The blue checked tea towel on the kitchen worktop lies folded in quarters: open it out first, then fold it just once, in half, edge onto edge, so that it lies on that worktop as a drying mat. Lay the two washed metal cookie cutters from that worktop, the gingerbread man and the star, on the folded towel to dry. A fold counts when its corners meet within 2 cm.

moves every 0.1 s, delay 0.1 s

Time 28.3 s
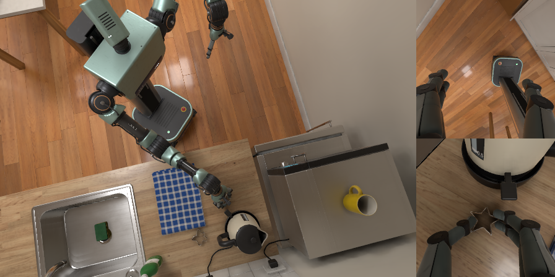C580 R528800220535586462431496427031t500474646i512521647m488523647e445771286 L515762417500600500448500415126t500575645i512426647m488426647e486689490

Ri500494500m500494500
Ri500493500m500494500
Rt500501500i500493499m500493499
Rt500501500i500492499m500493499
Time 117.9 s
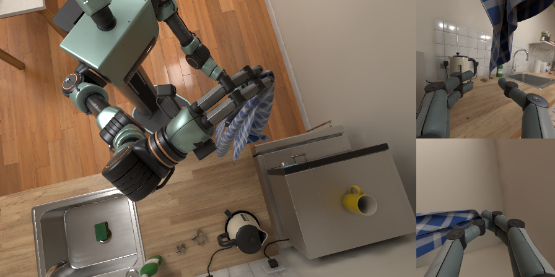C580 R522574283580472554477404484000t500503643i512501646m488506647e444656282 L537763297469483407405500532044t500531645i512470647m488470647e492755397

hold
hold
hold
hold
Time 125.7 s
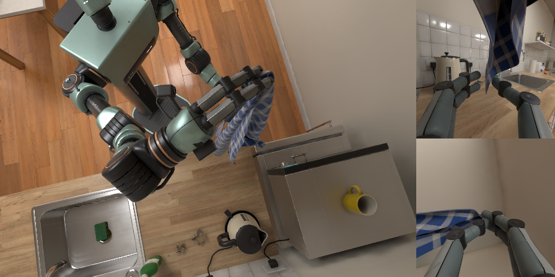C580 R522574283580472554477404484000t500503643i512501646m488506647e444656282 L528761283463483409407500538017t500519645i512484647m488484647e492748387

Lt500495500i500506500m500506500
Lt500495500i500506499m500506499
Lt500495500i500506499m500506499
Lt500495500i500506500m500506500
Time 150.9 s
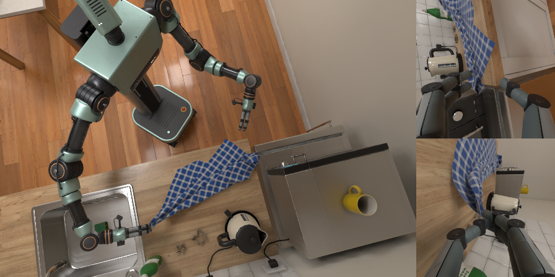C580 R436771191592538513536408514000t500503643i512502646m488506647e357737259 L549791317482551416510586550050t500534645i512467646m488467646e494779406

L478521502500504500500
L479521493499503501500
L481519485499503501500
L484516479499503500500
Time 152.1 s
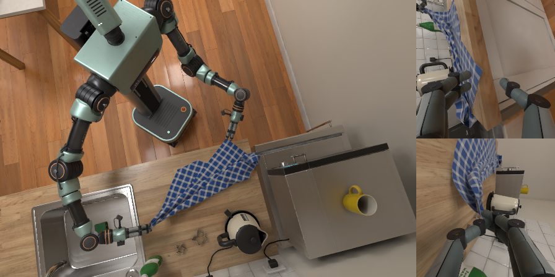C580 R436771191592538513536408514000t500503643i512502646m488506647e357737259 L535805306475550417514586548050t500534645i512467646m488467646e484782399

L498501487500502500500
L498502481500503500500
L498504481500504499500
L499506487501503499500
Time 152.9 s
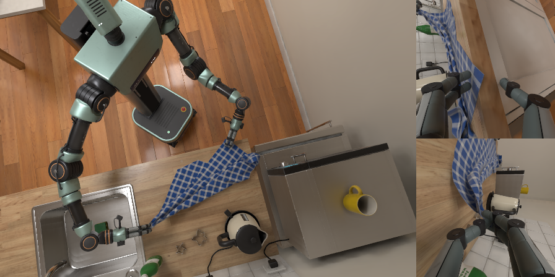C580 R436771191592538513536408514000t500503643i512502646m488506647e357737259 L534810297471551419517586548050t500534645i512467646m488467646e488776393

L499501505
L499501508
L498500509m500502500
L498500510i500503500
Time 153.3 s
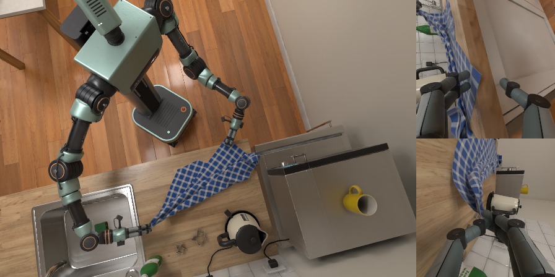C580 R436771191592538513536408514000t500503643i512502646m488506647e357737259 L534810298471551419517586548052t500534645i512465646m488465646e487777393

L498500510
L498500509i500504500m500503500
L498500507
L499497505m500504500
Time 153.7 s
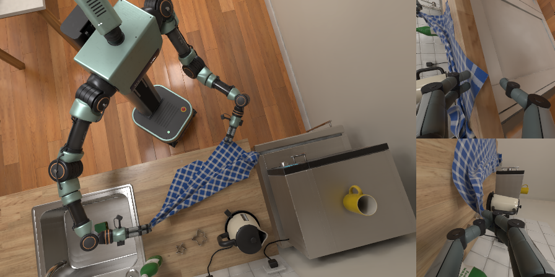C580 R436771191592538513536408514000t500503643i512502646m488506647e357737259 L533810302471551419517586548051t500534645i512467647m488465647e486779396

L500494503i500501500
L500493502i500499500m500505500
Lm500502500
Lm500499500
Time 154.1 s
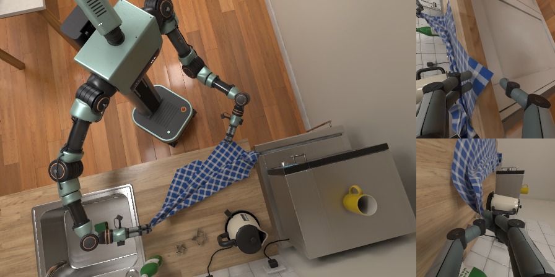C580 R436771191592538513536408514000t500503643i512502646m488506647e357737259 L533809302471551419517586548048t500534645i512468646m488469647e485780396

hold
Lm500498500
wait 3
L500498500
hold
L499499501
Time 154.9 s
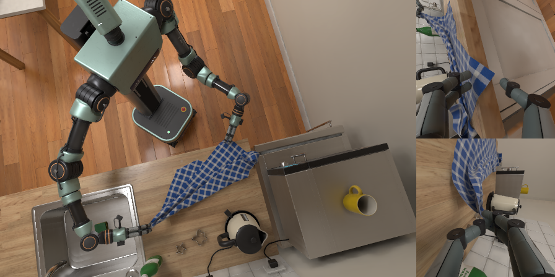C580 R436771191592538513536408514000t500503643i512502646m488506647e357737259 L533808302471551419517586548049t500534645i512467646m488467647e485780396

hold
L499499501498500501500
L498499500493500502500
L497500499488500504500
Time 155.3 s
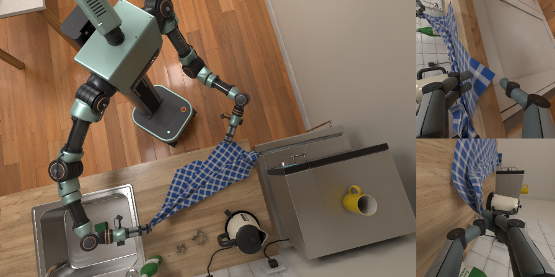C580 R436771191592538513536408514000t500503643i512502646m488506647e357737259 L533808302470548417516588545050t500534645i512467646m488467647e485780397

L496501498486500505500
L495501497485500506500
L495500497485500505500
L496500498486499505500
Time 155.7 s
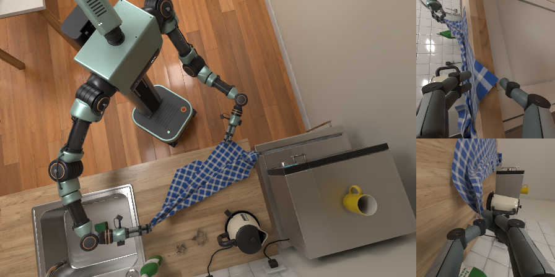C580 R436771191592538513536408514000t500503643i512502646m488506647e357737259 L531809300468530410510596528050t500534645i512467646m488467647e486781398

L498499500491499503500
hold
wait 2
L499498502t500495500i500505500m500505500
L499497502
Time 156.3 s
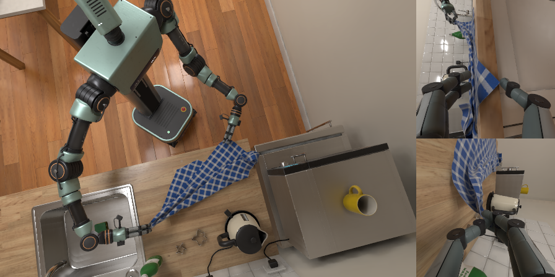C580 R436771191592538513536408514000t500503643i512502646m488506647e357737259 L531808299468519407506598518050t500534645i512467646m488467647e486781399

L499495502t500495500i500505500m500505500
L500494502t500495500i500505500m500505500
L499494502t500495500i500505500m500505500
L499495502t500495500i500505500m500505500
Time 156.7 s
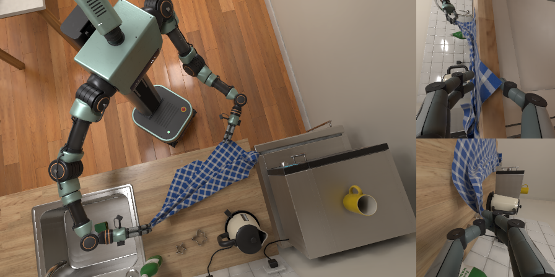C580 R436771191592538513536408514000t500503643i512502646m488506647e357737259 L531807300468519407506598518038t500528645i512473646m488473647e486781399

L499495502t500495500i500505500m500505500
L500494502t500495500i500505500m500505500
L500495503t500495500i500505500m500505500
L500495503t500495500i500505500m500505500
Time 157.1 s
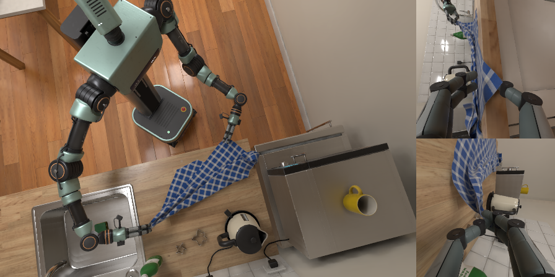C580 R436771191592538513536408514000t500503643i512502646m488506647e357737259 L531805300468519407506598518026t500522645i512479646m488479647e485781400

L500496502t500495500i500505500m500505500
L499496502t500495500i500505500m500505500
Lt500495500i500505500m500505500
Lt500495500i500505500m500505500
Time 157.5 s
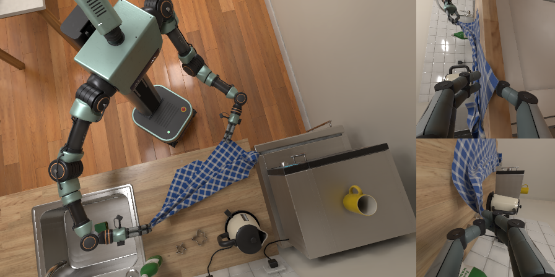C580 R436771191592538513536408514000t500503643i512502646m488506647e357737259 L531804300468519407506598518014t500516645i512485647m488485647e485782400

L500499501t500495500i500505500m500505500
Lt500495500i500505500m500505500
Lt500495500i500505500m500506500
Lt500495500i500505500m500506500
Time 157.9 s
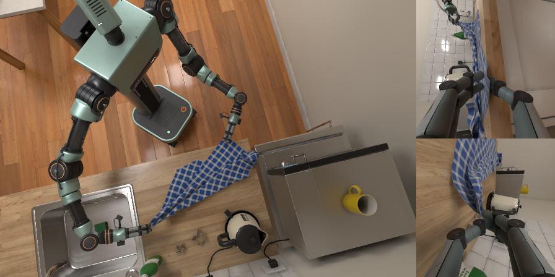C580 R436771191592538513536408514000t500503643i512502646m488506647e357737259 L531804300468519407506598518002t500510645i512490647m488490647e485782400

Lt500495500i500505500m500506500
Lt500494499i500506499m500507499
Lt500499499i500507499m500507499
Lt500491496i500507497m500509496
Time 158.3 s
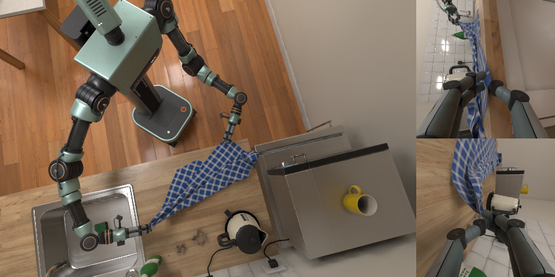C580 R436771191592538513536408514000t500503643i512502646m488506647e357737259 L531804300468519407506598518000t500507647i512493648m488493648e485782400

Lt500477487i500517491m500519490
Lt500466478i500525485m500527484
Lt500464475i500527483m500529482
hold
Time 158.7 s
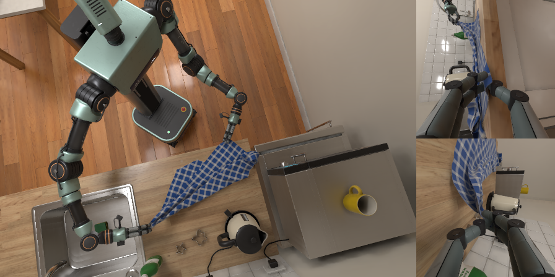C580 R436771191592538513536408514000t500503643i512502646m488506647e357737259 L531804300468519407506598518000t500505646i512497646m488496647e485782400

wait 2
R500496502 L499497501
R500492502e502497500 L499493501e502494499
R499487502e502491500 L499488501e502487499
R499481502e502485500 L500482502e502481499
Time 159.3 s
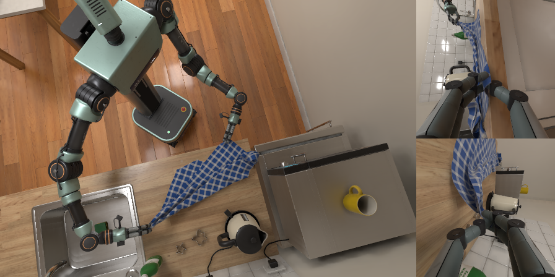C580 R436770191592538513536408514000t500503643i512502646m488506647e357736258 L531803300468519407506598518000t500504645i512498646m488496647e485781400

R499477503e501481500 L500477502i500522486e502479499
R499472503e500477500 L500472502e501477499
R499472503e500476500 L499472502e501477499
R499472502e500476500 L499473502e501476499
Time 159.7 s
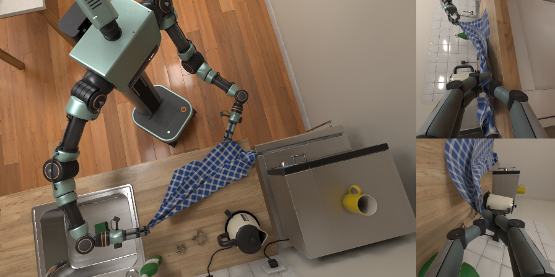C580 R436761191592538514536408514000t500503643i512502646m488506647e356727258 L531794300468519407506598518000t500504645i512500645m488497647e485773400

R499474502e501478500 L499475502e501477499
R499475502e501479500 L500476501e502477499
R499478503e501481500 L500478501e502477499
R499477503e501481500 L499477501e502477499
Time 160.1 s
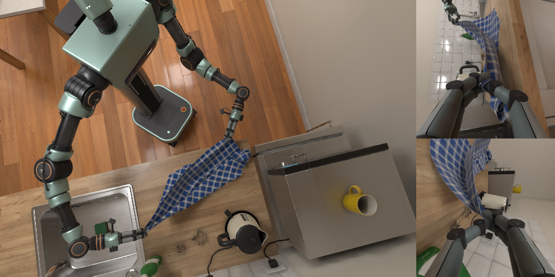C580 R436751191592538513536408514000t500503643i512502646m488506647e356717258 L531784300468519407506598518000t500504645i512500645m488497647e485764400

R499477503e501481500 L499477502e501478499
R499475502e501480500 L499476502e502477499
R499476502e502481500 L500477502e502477499
R499478503e502482500 L500479502e502477499
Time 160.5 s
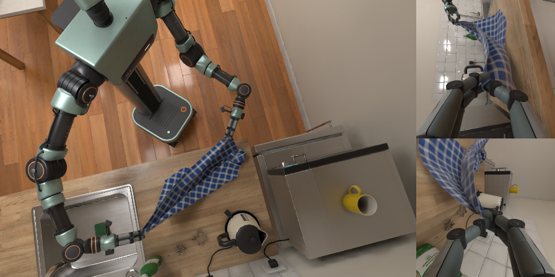C580 R436741191592538513536408514000t500503643i512502646m488506647e356707258 L531774300468519407506598518000t500504645i512500645m488497647e484754400

R499477503e501481500 L500478501e502477499
R499477503e501481500 L499477501e502477499
R499476502e501480500 L499476502e502477499
R499476503e501480500 L499477502e502477499
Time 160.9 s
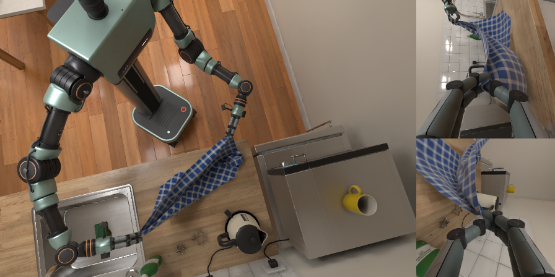C580 R436732191592538514536408514000t500503643i512502646m488506647e356698258 L531765300468519407506598518000t500504645i512500645m488497647e485745400

R499476503e502480500 L500477502e502477499
R500476503e502480500 L500477502e502476499
R500479503e503483500 L499479502e502476499
R499483503e504486500 L499484502e503477498
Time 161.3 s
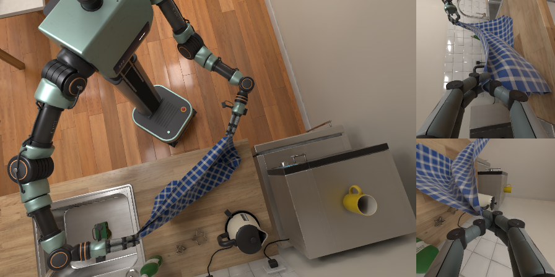C580 R436723191592538513536408514000t500503643i512502646m488506647e356689258 L531756300468519407506598518000t500504645i512500645m488497647e485736400

R499489502e503492500 L499490501e503484498
R499494502
hold
hold
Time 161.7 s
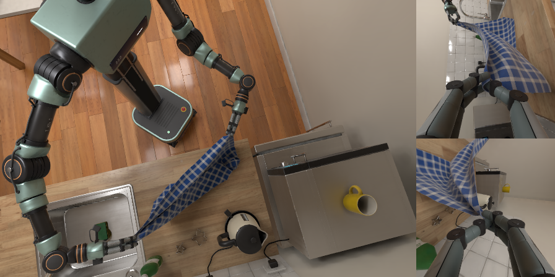C580 R436719191592538513536408514000t500503643i512502646m488506647e357684259 L531752300468519407506598518000t500504645i512500645m488497647e485729400

L500497502
hold
hold
hold
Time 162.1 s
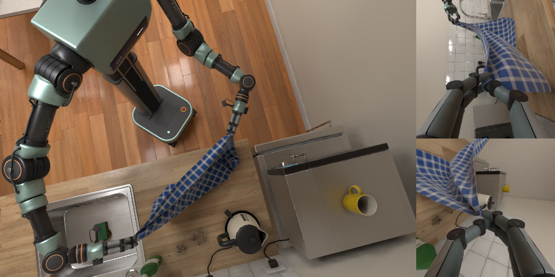C580 R436719191592538513536408514000t500503643i512502646m488506647e357684259 L531751300468519407506598518000t500504645i512500645m488497647e485729400

hold
hold
hold
hold
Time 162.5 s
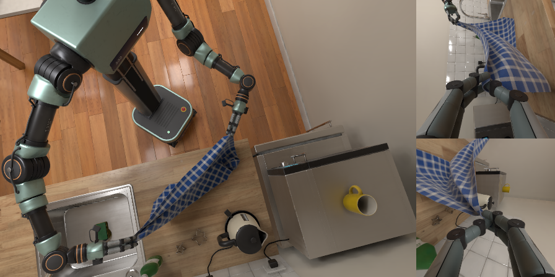C580 R436719191592538513536408514000t500503643i512502646m488506647e357684259 L531751300468519407506598518000t500504645i512500645m488497647e485729400

hold
hold
R499493499505503502500 L503491496503501504500
R498488495510506504500 L508482489506501508500
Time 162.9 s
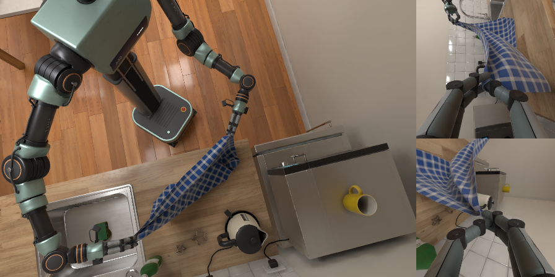C580 R436719191592538513536408513000t500503643i512502646m488506647e357684259 L531751300467519407506598518000t500504645i512500645m488497647e485729400

R498484493512507506500 L513473483507500510500
R498482493512507506500 L515469481507500511500
R498481493513508506500 L515465481508499510500
R497481494513508506500 L515463481508498510500
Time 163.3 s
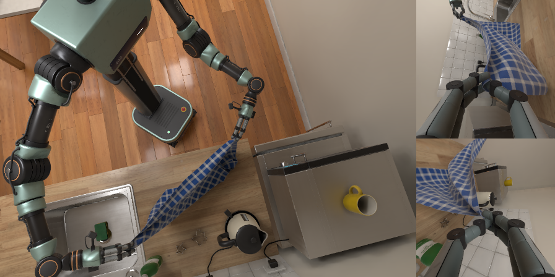C580 R435713187589543511544410494000t500503643i512502646m488505647e359683257 L536740292464523410491596528000t500504645i512500645m488497647e492722394

R497481494513508506500 L515461480508497510500
R497481494512509506500 L515462480508496509500
R497481495511509506500 L515463480507495508500
R497481495510508505500 L515464481506494508500
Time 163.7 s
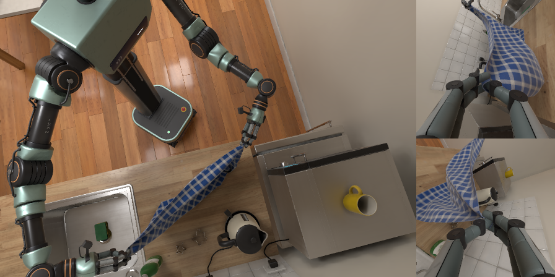C580 R435705183586549509550418472000t500503643i512502646m488505647e362681255 L543725283465529411477589538000t500503645i512500644m488497647e501709386

R497481495510508505500 L515462481506492507500
R498482495509509505500 L514463481505491505500t500469477
R497482494508509504500 L515464481504490504500
R497482495507508503500 L515464481503489503500
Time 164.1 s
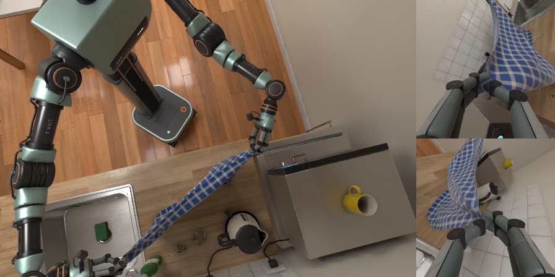C580 R434699180583555506551427455000t500504643i512502646m488505647e366680254 L550711274471533410464583542000t500503645i512500644m488497647e506695380

R498481495506508503500 L515462481502488502500
R498481494505508503500 L514463481501487502500
R497481494504507503500 L513464482500487501500
R497482495503507502500 L512467484499487500500
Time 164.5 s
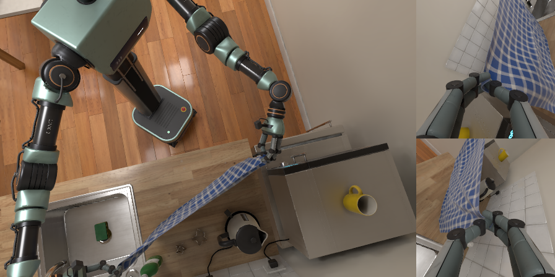C580 R433691176581558502549433443000t500504642i512502646m488505647e371677252 L557696265486534407454581537000t500503645i512500644m488498646e508681375

R497483496502506502500 L510472488499488499500
R497485496501505501500 L507478491499490499500
R498490499 L503487497499494499500m500526484
R499496502500502500500
